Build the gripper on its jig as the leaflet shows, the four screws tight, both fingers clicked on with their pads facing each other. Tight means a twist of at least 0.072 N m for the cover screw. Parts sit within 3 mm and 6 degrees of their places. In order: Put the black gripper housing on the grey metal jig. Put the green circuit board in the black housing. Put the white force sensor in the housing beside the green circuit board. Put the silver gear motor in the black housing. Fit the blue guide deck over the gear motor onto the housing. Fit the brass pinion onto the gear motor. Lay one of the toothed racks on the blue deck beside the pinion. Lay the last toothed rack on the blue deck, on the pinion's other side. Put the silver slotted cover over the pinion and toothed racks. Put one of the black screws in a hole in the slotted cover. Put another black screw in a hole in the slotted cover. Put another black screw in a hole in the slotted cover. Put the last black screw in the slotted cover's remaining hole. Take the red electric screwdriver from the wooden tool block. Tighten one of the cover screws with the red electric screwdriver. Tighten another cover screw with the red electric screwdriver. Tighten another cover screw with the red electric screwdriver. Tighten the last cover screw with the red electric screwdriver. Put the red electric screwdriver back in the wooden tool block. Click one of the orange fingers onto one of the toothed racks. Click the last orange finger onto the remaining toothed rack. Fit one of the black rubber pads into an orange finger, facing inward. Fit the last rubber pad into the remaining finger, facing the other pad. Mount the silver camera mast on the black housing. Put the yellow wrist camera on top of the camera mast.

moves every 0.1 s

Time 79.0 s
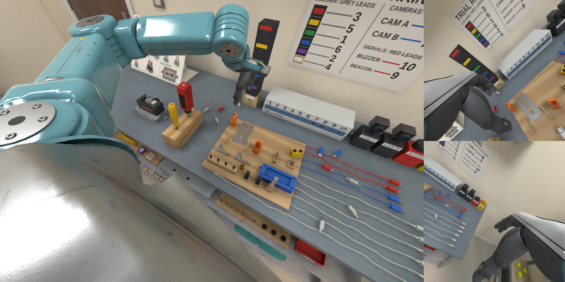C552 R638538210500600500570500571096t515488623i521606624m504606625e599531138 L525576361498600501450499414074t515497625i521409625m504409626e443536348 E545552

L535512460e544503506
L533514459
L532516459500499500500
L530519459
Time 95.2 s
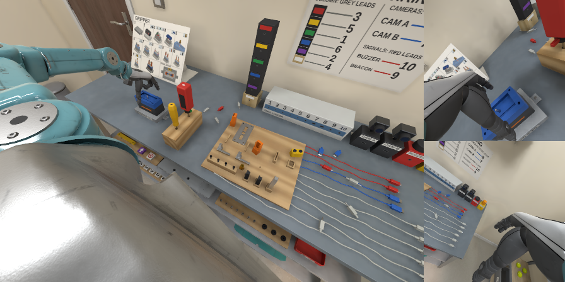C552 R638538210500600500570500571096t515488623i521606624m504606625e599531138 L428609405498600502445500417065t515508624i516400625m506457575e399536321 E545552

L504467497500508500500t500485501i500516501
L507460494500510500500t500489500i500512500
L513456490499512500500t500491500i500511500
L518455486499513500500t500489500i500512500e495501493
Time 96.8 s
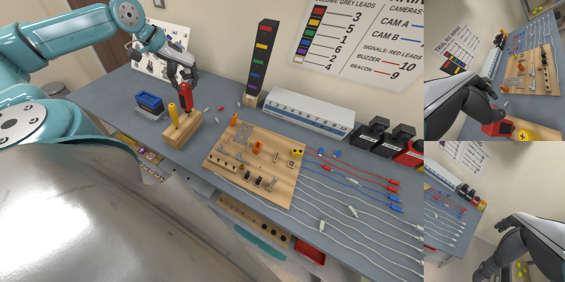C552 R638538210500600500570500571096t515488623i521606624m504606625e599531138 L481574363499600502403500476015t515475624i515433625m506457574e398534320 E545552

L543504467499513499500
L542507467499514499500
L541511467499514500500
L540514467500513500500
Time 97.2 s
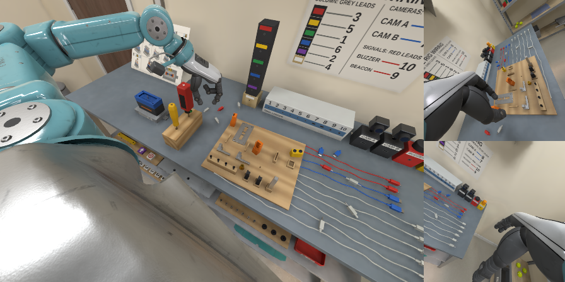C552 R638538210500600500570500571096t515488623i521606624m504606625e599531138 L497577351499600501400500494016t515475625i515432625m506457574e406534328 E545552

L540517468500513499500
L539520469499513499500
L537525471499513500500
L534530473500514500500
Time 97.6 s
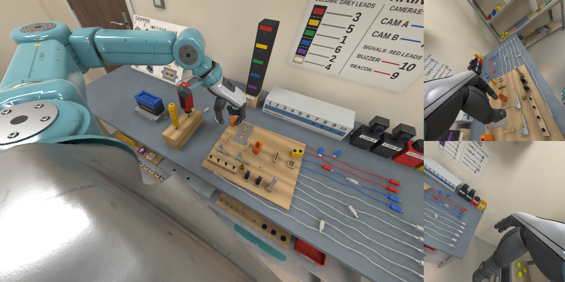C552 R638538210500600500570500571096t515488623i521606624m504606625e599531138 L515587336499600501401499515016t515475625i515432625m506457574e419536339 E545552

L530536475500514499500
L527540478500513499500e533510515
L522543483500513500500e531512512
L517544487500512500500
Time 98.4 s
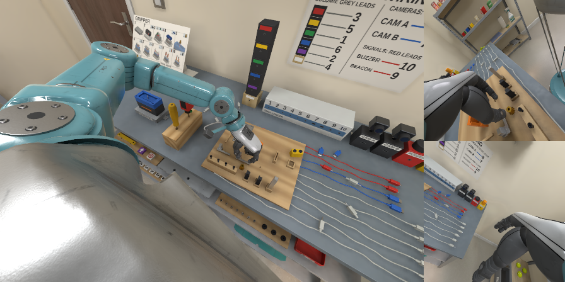C552 R638539210500600500570500571096t515488623i521606624m504606625e599531137 L529620325500600500412500547016t515475625i515432625m506457574e441548347 E545552

L501518499
L500512499500502500500
L500507500
hold
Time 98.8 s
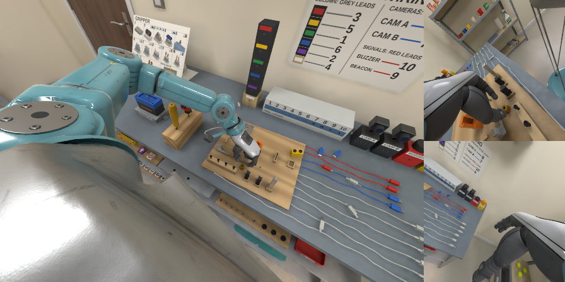C552 R638539210500600500570500571096t515488623i521606624m504606625e599531138 L529624325500600500413500549016t515475625i515432625m506457574e443551347 E545552

L500501500
hold
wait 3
L500506501
L500512502
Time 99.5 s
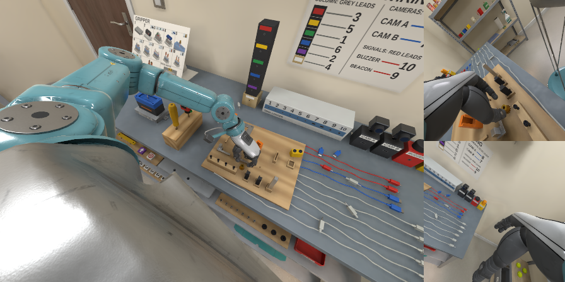C552 R638539210500600500570500571096t515488623i521606624m504606625e599531138 L529625325500600500413500549016t515475625i515432625m506457574e444551347 E545552

L500515501
L500514500
L500512500e504501501
L500509501e503501501
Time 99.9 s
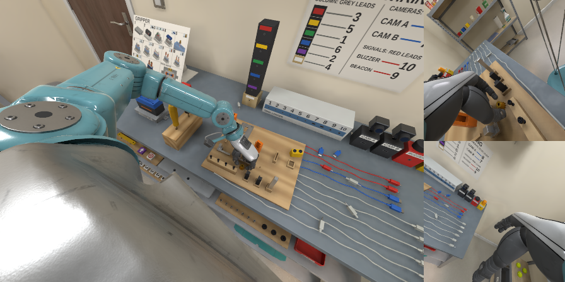C552 R638538210500600500570500571096t515488623i521606624m504606625e599531138 L529631326500600500413500549016t515475625i515432625m506457574e445553346 E545552

L501505501
hold
hold
hold
Lt500494500i500503501
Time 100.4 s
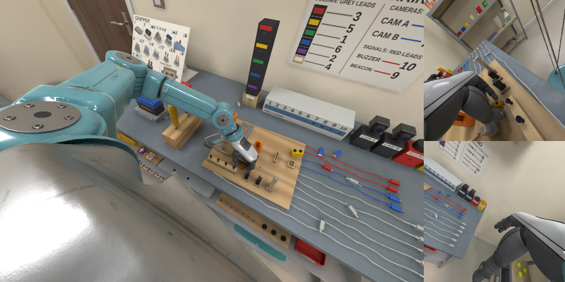C552 R638538210500600500570500571096t515488623i521606624m504606625e599531138 L529632326500600500413500549016t515475625i515432625m506457574e446553346 E545552

hold
Lt500494500i500505500
Lt500494500i500507500
Lt500495500i500507500
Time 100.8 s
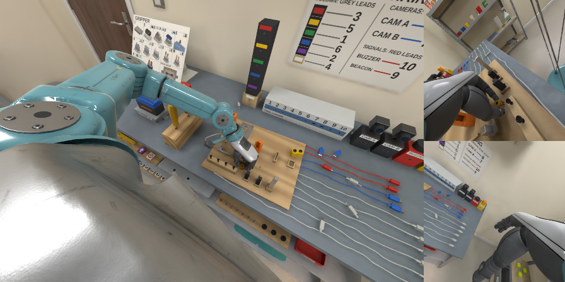C552 R638538210500600500570500571096t515488623i521606624m504606625e599531138 L529632326500600500413500549008t515469625i515436626m506457574e446553346 E545552

Lt500495500i501506500
Lt500498499i501503499
Lt500494498i501507498m500500499
Lt500490496i501510496m500500497
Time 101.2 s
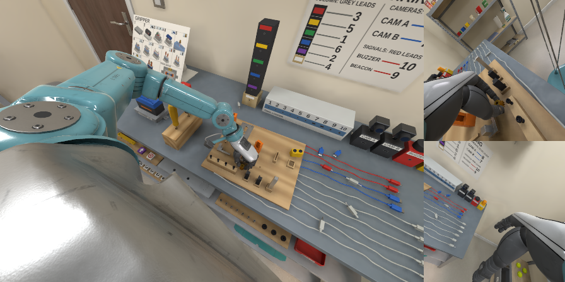C552 R638538210500600500570500571096t515488623i521606624m504606625e599531138 L529632326500600500413500549003t515467625i516440626m506457574e446553346 E545552

Lt501488496i501511496
L500499500m500500497
L500497500i502511497m500500497
L500494500m500500497
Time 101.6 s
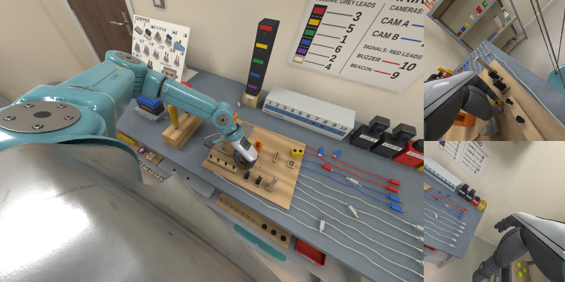C552 R638538210500600500570500571096t515488623i521606624m504606625e599531138 L529632326500600500413500549002t515465624i516441626m506456571e445553346 E545552

L500492500m500500497
L500487500
L499480501t502489497m500500497
L499473502500496500500
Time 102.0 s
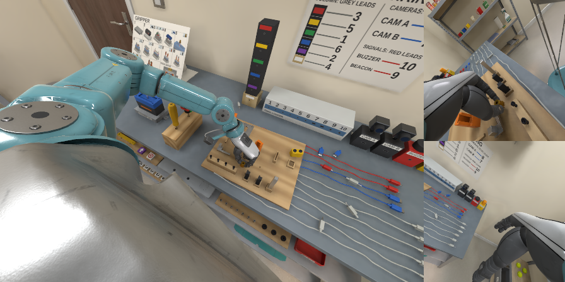C552 R638538210500600500570500571096t515488623i521606624m504606625e599531138 L529626326500600500413500549002t515465624i516441626m506456567e444551347 E545552

L499468502500489500500
L497466505500484500500m500500497
L496465507499481499500
L495466509499481499500
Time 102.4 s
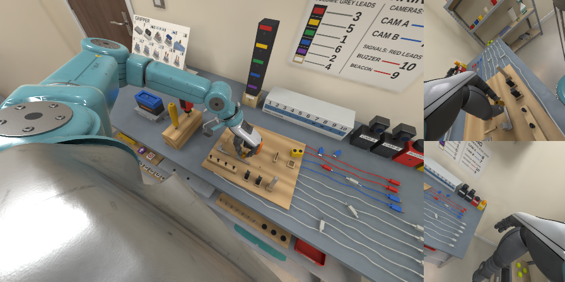C552 R638538210500600500570500571096t515488623i521606624m504606625e599531138 L528614327500600500406500534002t515465624i516441626m506456565e437545346 E545552

L494466511500481500500t502489497m500499498
L493468513500481500500
L492469515500481500500
L490471518500481500500
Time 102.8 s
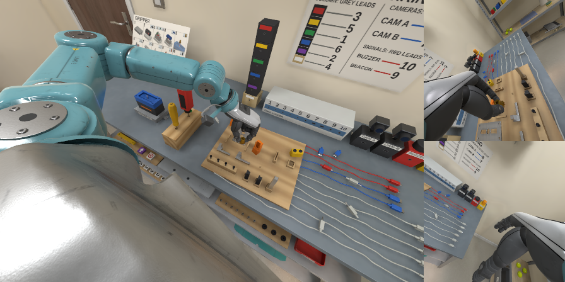C552 R638538210500600500570500571096t515488623i521606624m504606625e599531138 L525598333501600500400501502002t515465624i516441626m506455562e429540344 E545552

L489473521500481500500
L488475523500481500500
L487477524500481500500
L486479525500481500500
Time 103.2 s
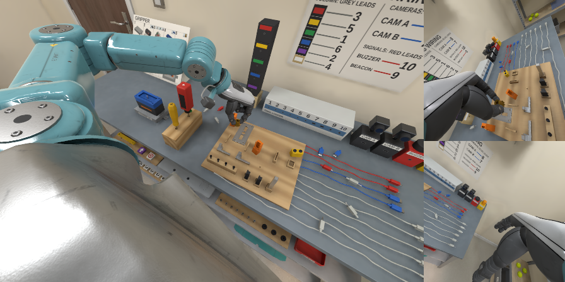C552 R638538210500600500570500571096t515488623i521606624m504606625e599531138 L520587343501600500403501474002t515465624i516441626m506455562e423537341 E545552

L485482526500481500500
L485484528500480500500
L484485529500480500500
L484487529500481500500
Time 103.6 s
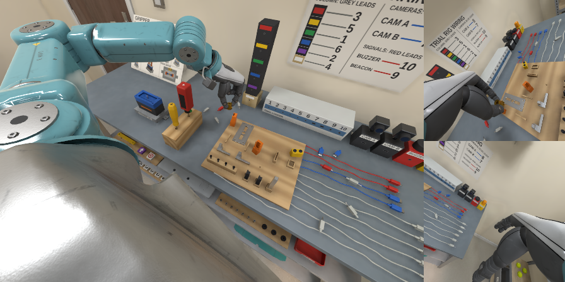C552 R638538210500600500570500571096t515488623i521606624m504606625e599531138 L513580354502600500415501448002t515465624i516441626m506455562e419535339 E545552

L483489529501481500500
L482490529501481501500
L481491529500481501500
L480492529500481500500
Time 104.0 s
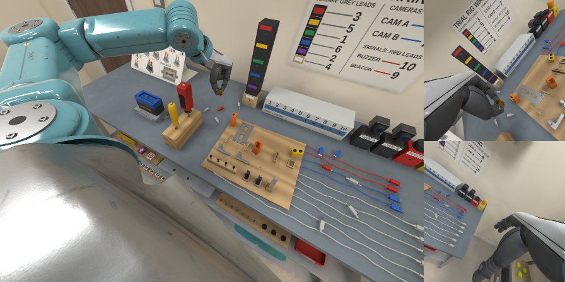C552 R638538210500600500570500571096t515488623i521606624m504606625e599531138 L506576367501600501432501426002t515465624i516441626m506455562e416534337 E545552

L478494528501481500500
L476495527501481500500t503489497i501511496
L476496525500481500500
L475497525500481500500
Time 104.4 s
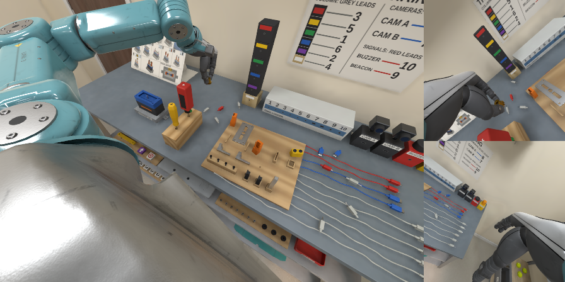C552 R638538210500600500570500571096t515488623i521606624m504606625e599531138 L496573378501600501456502410003t516466625i516442626m506455562e414534335 E545552

L473498524501481501500
L472498522501481501500
L471498521501481500500
L470499520501481500500
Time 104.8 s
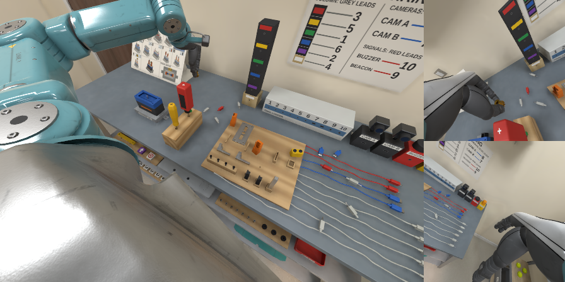C552 R638538210500600500570500571096t515488623i521606624m504606625e599531138 L484572388501600502482502402003t517466625i516442626m506455562e412534334 E545552

L469500518500481500500
L469501516500480500500
L468501515500480500500
L467502514501481501500
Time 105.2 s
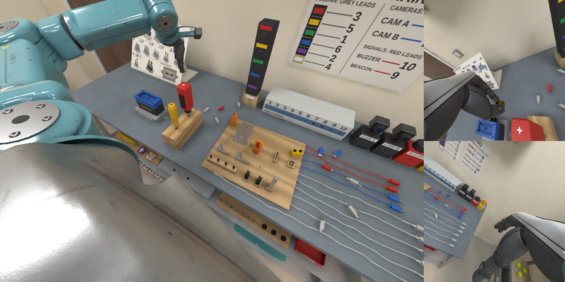C552 R638538210500600500570500571096t515488623i521606624m504606625e599531138 L472573394500600502508502400003t517466625i516442626m506455562e410534332 E545552

L466503513501481501500
L466504511500481501500
L466505509500481500500
L467507508500481500500
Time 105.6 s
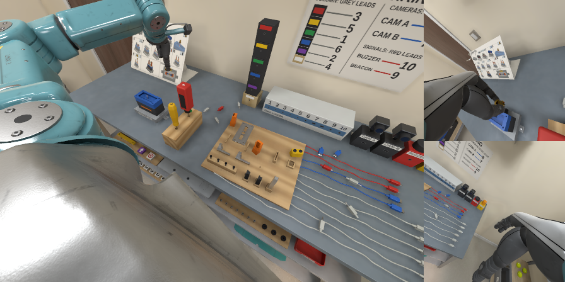C552 R638538210500600500570500571096t515488623i521606624m504606625e599531138 L458574399499600502535502406003t517466625i516442626m506455562e408533331 E545552

L467509508500481501500
L467511508500481501500t500489496
L467513507501481500500
L469516507501481500500
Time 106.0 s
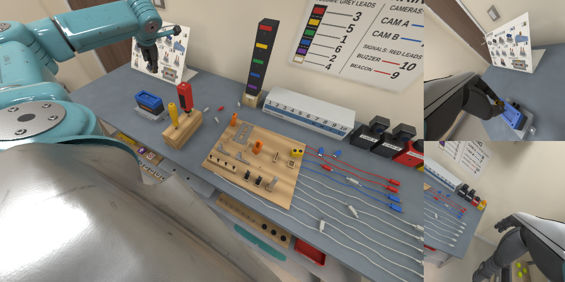C552 R638538210500600500570500571096t515488623i521606624m504606625e599531138 L444578403498600502560503420003t516466624i516442626m506455562e407533330 E545552

L471519507500481501500
L474522506500481501500
L476525505501481501500
L480528505501481500500
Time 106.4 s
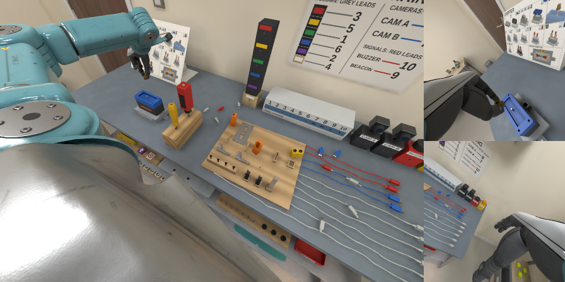C552 R638538210500600500570500571096t515488623i521606624m504606625e599531138 L431587405497600502580503440003t516466624i516442626m506455562e408535331 E545552

L484531504500481500500
L489530503500482501500
L494528501500485501500e515505512
L497522500500489500500e512502510
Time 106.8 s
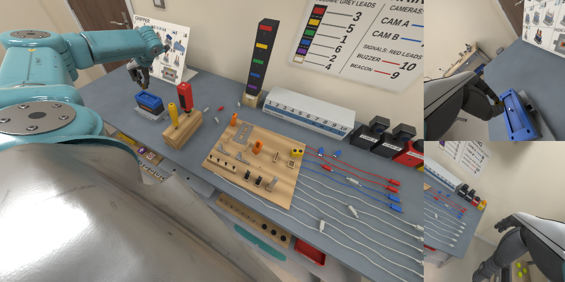C552 R638538210500600500570500571096t515488623i521606624m504606625e599531137 L425601407496600501594504465003t516466624i516442626m506455562e414538336 E545552

L498515500501494500500
L499509500
L499505500500499500500
hold
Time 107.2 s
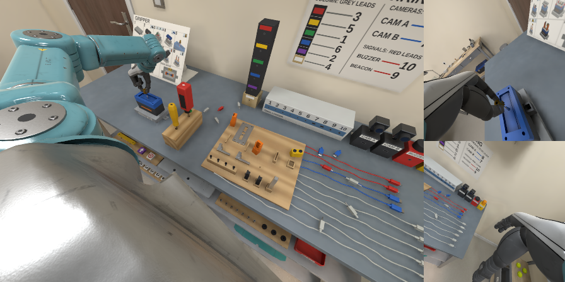C552 R638538210500600500570500571096t515488623i521606624m504606625e599531138 L424606407496600501596504471003t516466624i516442626m506455562e416538337 E545552

hold
hold
hold
L500500500
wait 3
L501501500
L501503501
L501504501
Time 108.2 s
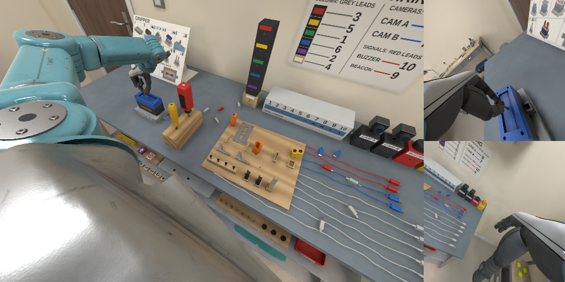C552 R638538210500600500570500571096t515488623i521606624m504606625e599531138 L425607407496600501596504471003t516466624i516442626m506455562e417538337 E545552

L501504501
L501504500
L501504500
L501504500499501500500
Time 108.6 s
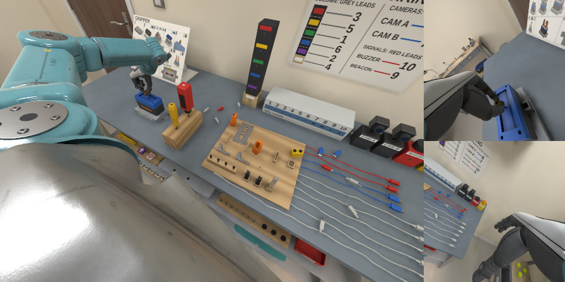C552 R638538210500600500570500571096t515488623i521606624m504606625e599531138 L425609407496600501596504471003t516466624i516442626m506455562e418539338 E545552

L500503500
L499502500
L498502500
L499503500
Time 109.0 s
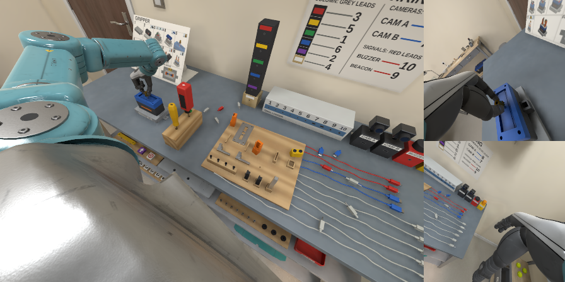C552 R638538210500600500570500571096t515488623i521606624m504606625e599531138 L425610407496600500595503470003t516466624i516442626m506455562e418539338 E545552

L500504500
L501505500
L500505500
L500505500
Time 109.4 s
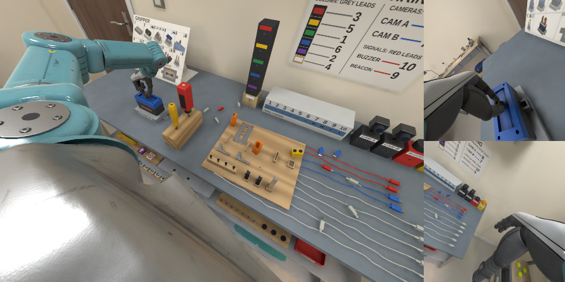C552 R638538210500600500570500571096t515488623i521606624m504606625e599531138 L425611407496600500595504470003t516466624i516441626m506455562e418540338 E545552

L500505500
L501505500
L501504500
hold
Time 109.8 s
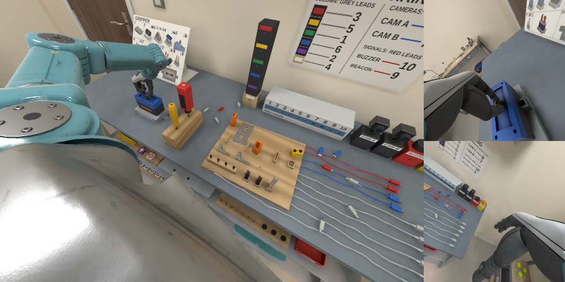C552 R638538210500600500570500571096t515488623i521606624m504606625e599531138 L425613407496600500595504470003t516466624i516441626m506455562e419540339 E545552

L500501500
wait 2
Lt501492498i501509497
Lt500497499i500503499
Lt500501500i500499500
Lt500501500i500499500
Lt500502500i500498500
Lt500502500i500498500
Lt500506500i499493500m500500502
Lt500506500i499493499m500503504
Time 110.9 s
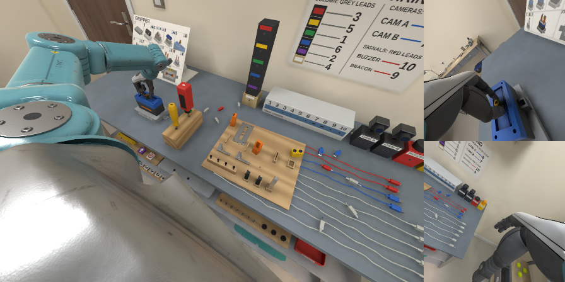C552 R638538210500600500570500571096t515488623i521606624m504606625e599531138 L425614407496600500595503470010t515471624i515436626m506455563e419540339 E545552

Lt500504500i500495499m500500505
Li500499500m500502505
L500498500m500500507
L500489500m500500505
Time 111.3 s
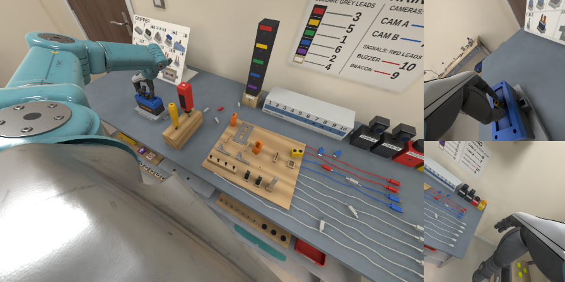C552 R638538210500600500570500571096t515488623i521606624m504606625e599531138 L425613407496600500595504470014t515473624i515432626m507457571e419540339 E545552

L501479500m500499504
L503468500500503500500
L507459500500507500500m500500502
L515455499500512500500
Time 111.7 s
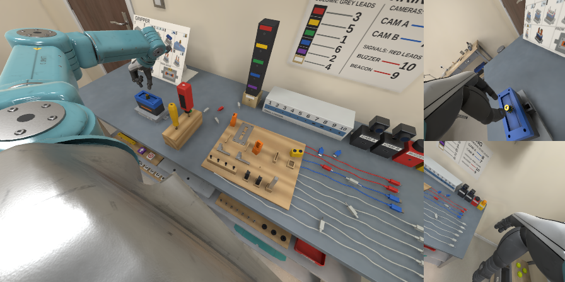C552 R638538210500600500570500571096t515488623i521606624m504606625e599531138 L426601407497600501594503466014t515473624i515433626m507457573e415537336 E545552

L523455498500515500500
L532459497500517500500
L540465497500518500500
L546472497499518500500
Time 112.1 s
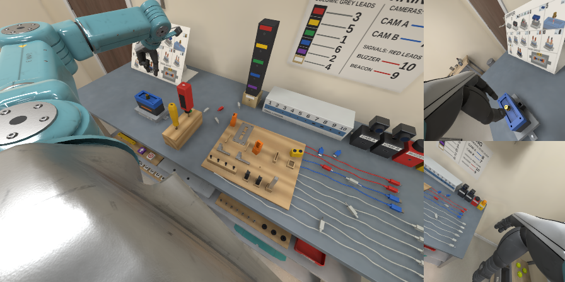C552 R638538210500600500570500571096t515488623i521606624m504606625e599531138 L442582406497600502581504442014t515473624i515433626m507457574e414535335 E545552

L549478497499518500500
L551483497499518499500
L552486496500518499500e518495512
L552490491500517499500
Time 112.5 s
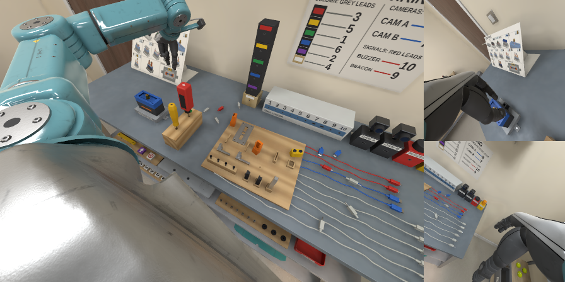C552 R638538210500600500570500571096t515488623i521606624m504606625e599531138 L464575404498600502563503422014t515473624i515433626m507457574e420534340 E545552

L551492486500518500500
L549496479499518500500
L546497473499518499500
L540499465499518499500
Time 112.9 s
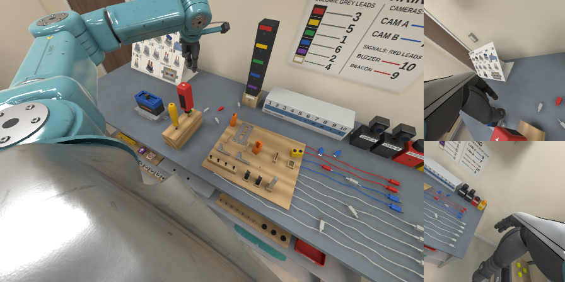C552 R638538210500600500570500571096t515488623i521606624m504606625e599531138 L482573397498600502544502410014t515473624i515433626m507457574e427533343 E545552

L535501460499518499500
L530503456499517499500e502498501
L526507454499517500500e500498500
L523512454499518500500e500501500
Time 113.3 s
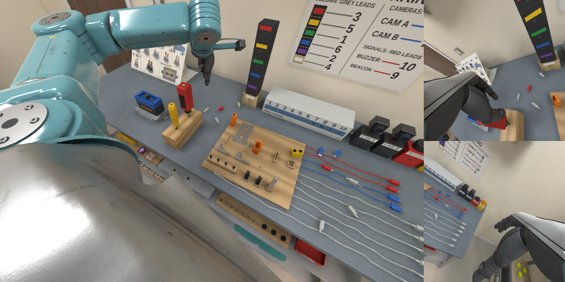C552 R638538210500600500570500571096t515488623i521606624m504606625e599531138 L495574378499600502519502402014t515473624i515433626m507457574e427533343 E545552

L522518455499518499500e503503501
L520527458499518500500
L519533462499518500500
L515540468499518500500
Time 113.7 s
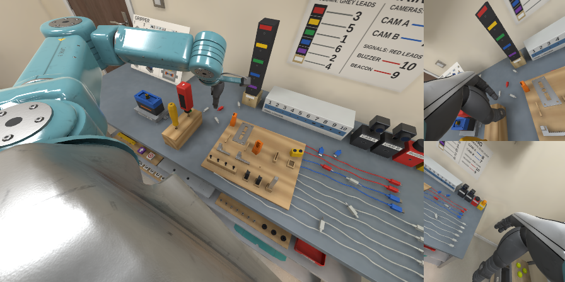C552 R637538210500600500570500571096t515488623i521606624m504606625e599531138 L504584360499600502492502400014t515473624i515433626m507457574e429535344 E545552

L512544473499517500500
L509547480499517499500
L507548485499517499500
L504545490499515500500
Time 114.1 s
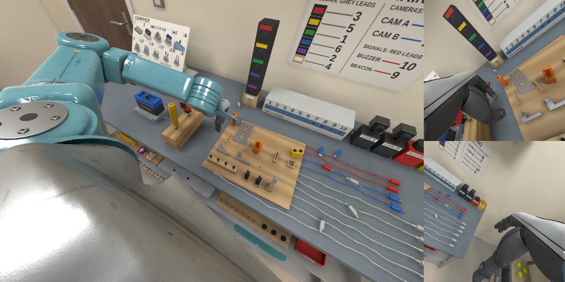C552 R638538210500600500570500571096t515488623i521606624m504606625e599531138 L508606350500600500465500406014t515473624i515433626m507457574e430542344 E545552

L502539494499513500500
L501532498500511500500e499507498
L500526499500509499500e498504498
L500519499500505499500e501502500
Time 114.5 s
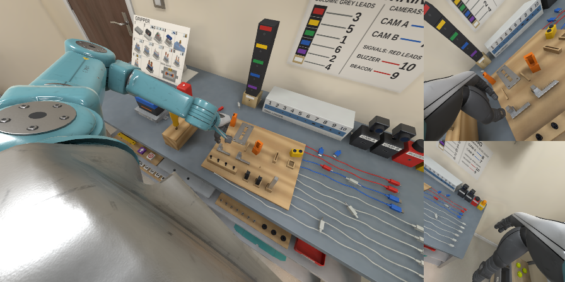C552 R638538210500600500570500571096t515488623i521606624m504606625e599531138 L509620349500600500451500413014t515473624i515433626m507457574e430546343 E545552

L500513500500502500500e502504500
L501506500
L500503500
hold
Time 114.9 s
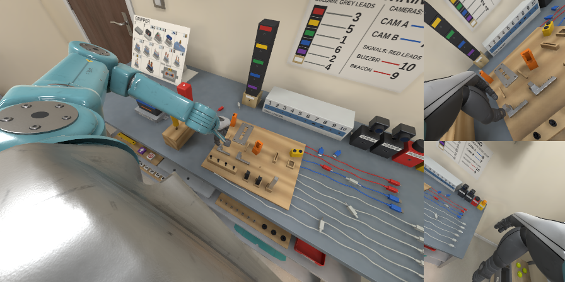C552 R638539210500600500570500571096t515488623i521606624m504606625e599531138 L509622349500600500450500413014t515473624i515433626m507457574e430547343 E545552

hold
hold
L500500500
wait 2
L500506500
L501512500
L501514500
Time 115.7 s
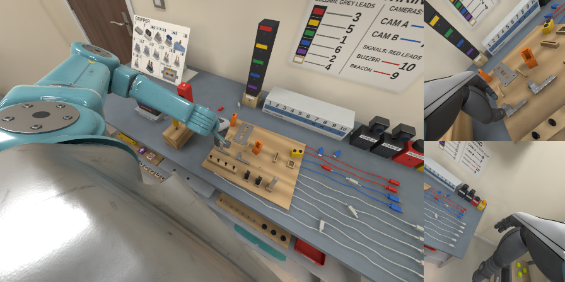C552 R638539210500600500570500571096t515488623i521606624m504606625e599531138 L509625349500600500451500413014t515473624i515433626m507457574e431548343 E545552

L500514499
L500512500
L500509500
L500505500
